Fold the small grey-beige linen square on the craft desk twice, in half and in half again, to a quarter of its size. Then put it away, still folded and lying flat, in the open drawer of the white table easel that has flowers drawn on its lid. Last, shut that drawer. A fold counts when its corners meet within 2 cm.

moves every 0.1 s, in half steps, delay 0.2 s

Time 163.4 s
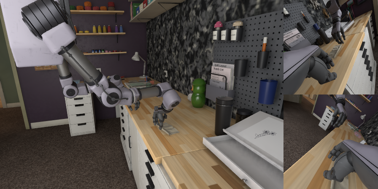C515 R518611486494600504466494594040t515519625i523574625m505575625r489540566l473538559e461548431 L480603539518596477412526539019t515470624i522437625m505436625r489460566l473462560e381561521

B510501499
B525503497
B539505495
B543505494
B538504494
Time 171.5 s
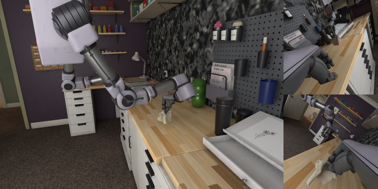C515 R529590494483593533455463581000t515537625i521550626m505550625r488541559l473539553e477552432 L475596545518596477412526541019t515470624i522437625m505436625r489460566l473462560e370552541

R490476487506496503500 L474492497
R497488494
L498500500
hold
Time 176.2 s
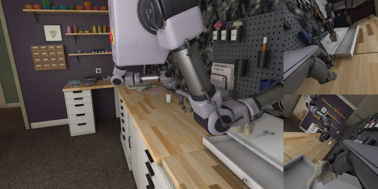C515 R611581430486590542468456584000t515537625i521550626m505550625r488541559l473539553e551555378 L564593495513596474421526556019t515470624i522437625m505436625r489460566l473462560e460543519

R446528481518502504500
R456536482524500505500
R476544487528500506500
R491548489531500508500
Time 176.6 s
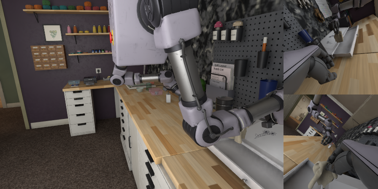C515 R600586427484584552470446579000t515537625i521550626m505550625r488541559l473539553e541560371 L564593495513596474421526556019t515470624i522437625m505436625r489460566l473462560e460543519

R499550492531500508500
R503546492529500506500
R501536494524500505500
R501522496516500502500
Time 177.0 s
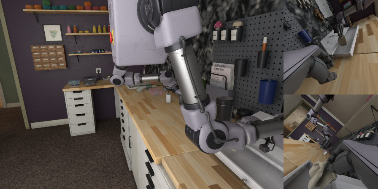C515 R598596426480570569473428564000t515537625i521550626m505550625r488541559l473539553e541560363 L564593495513596474421526556019t515470624i522437625m505436625r489460566l473462560e460543519

hold
R500504500502500500500
hold
R500500500
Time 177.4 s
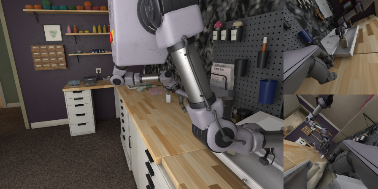C515 R598600425479562576475422557000t515537625i521550626m505550625r488541559l473539553e546559362 L564593495513596474421526556019t515470624i522437625m505436625r489460566l473462560e460543519

hold
hold
R500492500494500499500
R500482502490500499500
R498468504482500498500
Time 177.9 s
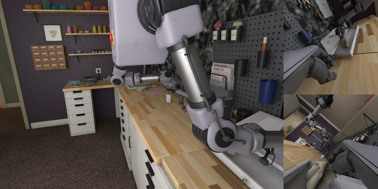C515 R598600425479562575475422557000t515537625i521550626m505550625r488541559l473539553e546558362 L564593495513596474421526556019t515470624i522437625m505436625r489460566l473462560e460543519

R499456506476500495500
R499448508472500494500
R499444508472500494500
R499440508474500495500
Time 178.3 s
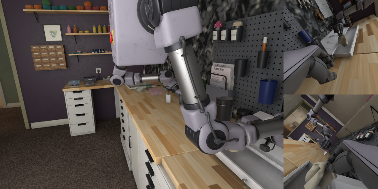C515 R598593426481573565472432568000t515537625i521550626m505550625r488541559l473539553e541560363 L564593495513596474421526556019t515470624i522437625m505436625r489460566l473462560e460543519

R499444506476500495500
R499456504482500496500
R499470504488500498500
R500486502
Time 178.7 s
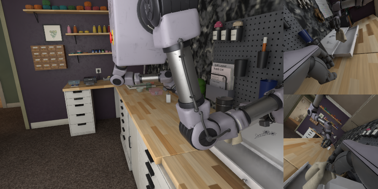C515 R598581426484585551470447579000t515537625i521550626m505550625r488541559l473539553e538561369 L564593495513596474421526556019t515470624i522437625m505436625r489460566l473462560e460543519

hold
hold
hold
hold
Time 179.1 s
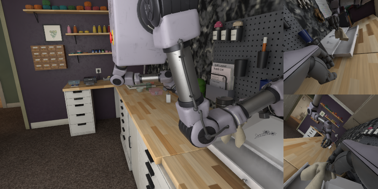C515 R598578427484587547470450581000t515537625i521550626m505550625r488541559l473539553e538560372 L564593495513596474421526556019t515470624i522437625m505436625r489460566l473462560e460543519

hold
hold
B496500500
B488500500
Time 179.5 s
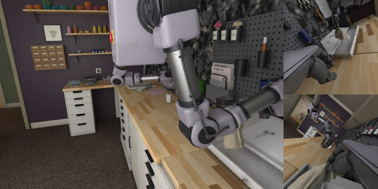C515 R598578427484587548470450581000t515537625i521550626m505550625r488541559l473539553e538560372 L564593495513596474421526556019t515470624i522437625m505436625r489460566l473462560e460543519

B479500500
B469500500
B460500500
B452500500
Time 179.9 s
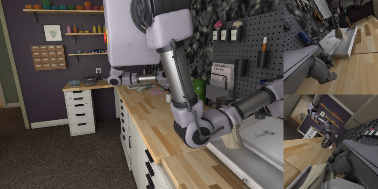C515 R592578425484587548470450581000t515537625i521550626m505550625r488541559l473539553e534560371 L558593494513596474421526556019t515470624i522437625m505436625r489460566l473462560e455543518

B446500500
B440500499
B435500499
B432500500
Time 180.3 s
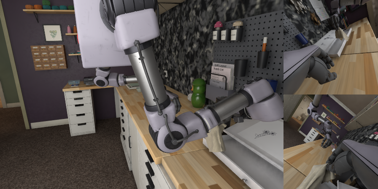C515 R571578421484587548470450581000t515537625i521550626m505550625r488541559l473539553e514560367 L537593489513596474421526556019t515470624i522437625m505436625r489460566l473462560e436543513

B432500500
B431500500
B431500499
B434500500
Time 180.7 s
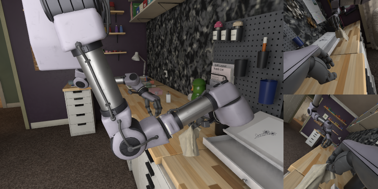C515 R543578414484587548470450581000t515537625i521550626m505550625r488541559l473539553e486560360 L509593483513596474421526556019t515470624i522437625m505436625r489460566l473462560e408543507

B437500500
B443500500
B448501499
B457500500
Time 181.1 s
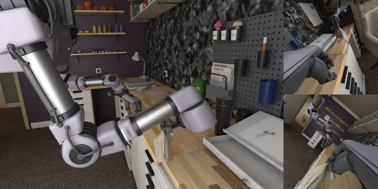C515 R515578408484587548470450581000t515537625i521550626m505550625r488541559l473539553e458560354 L481593477513596474421526556019t515470624i522437625m505436625r489460566l473462560e380543501

B466500500
B474500500
B483500500
B493500500
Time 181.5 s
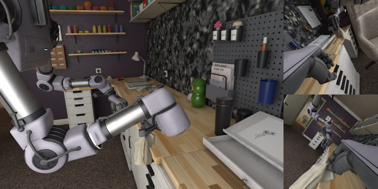C515 R498578404484587548470450581000t515537625i521550626m505550625r488541559l473539553e439560350 L464593473513596474421526556019t515470624i522437625m505436625r489460566l473462560e361543497

hold
hold
hold
hold
